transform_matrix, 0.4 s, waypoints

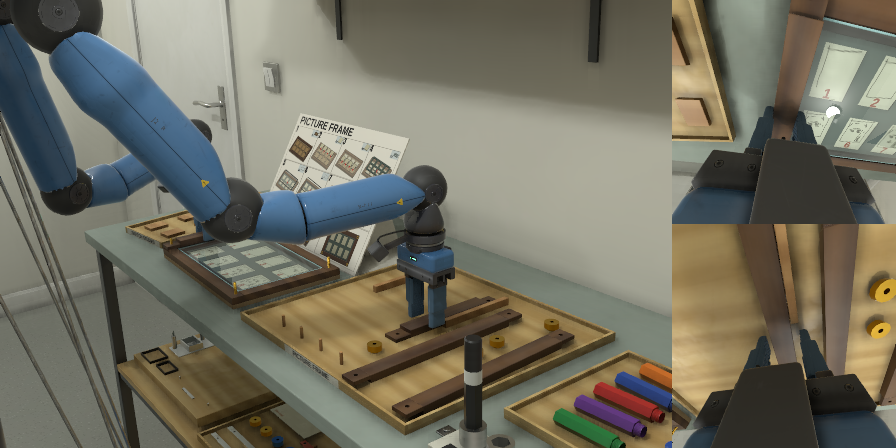R 587 -333 884, 0 0 -100, 0 -100 0, 44. L 473 311 893, 0 0 -100, -2 -100 0, 30. Base. Camera -209 -1311 1470, 51 80 -31, 83 -55 -5
right matrix: 1.000 0.004 -0.002 0.587 0.004 -1.000 -0.001 -0.333 -0.002 0.001 -1.000 0.884; gripper: 0.044
left matrix: 1.000 -0.023 0.003 0.473 -0.023 -1.000 -0.004 0.311 0.003 0.004 -1.000 0.893; gripper: 0.030
base: 0.000 0.000 0.000

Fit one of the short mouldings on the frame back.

right matrix: 1.000 -0.004 -0.003 0.587 -0.004 -1.000 -0.002 -0.333 -0.003 0.002 -1.000 0.885
left matrix: 1.000 -0.022 0.003 0.474 -0.022 -1.000 -0.004 0.310 0.003 0.004 -1.000 0.889; gripper: 0.000
